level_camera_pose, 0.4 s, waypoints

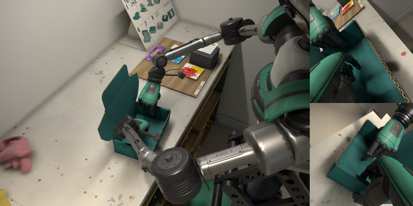R 10 869 833, -1 100 1, -34 0 -94, 11, tips 14 23 124, 17 53 123, 7 45 55, -10 43 56, -21 42 51. L -31 892 702, -1 100 2, -34 1 -94, 43, tips 13 -8 121, 15 -89 123, 6 -44 74, -10 -40 66, -22 -39 60. Base. Camera 906, 2 70 72, 100 -2 0
R503717458499600501466500406011t500500500i500500500m500500500r500500500l500500500 L492723426499600502466501406043t500500500i500500500m500500500r500500500l500500500 B500500500

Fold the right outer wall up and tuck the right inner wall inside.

R503722461501600501465501406011t500499500i500499500m500500503r500500501 L492727424498600498464497407042t500504501i502509500m499500500r500501500l500501501
